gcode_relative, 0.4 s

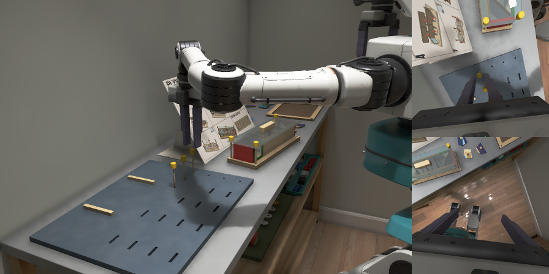R 335 -163 296, 0 0 -100, 0 -100 0, 128. L 439 467 111, -1 1 -100, -91 -41 1, 29. Base. Camera -464 907 483, 83 -45 -34, -48 -88 -2

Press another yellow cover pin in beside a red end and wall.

T2 G91 G1 X2.3 Y-1.5 Z-19.8 A0.2 B2.1 C-0.5 S28.6
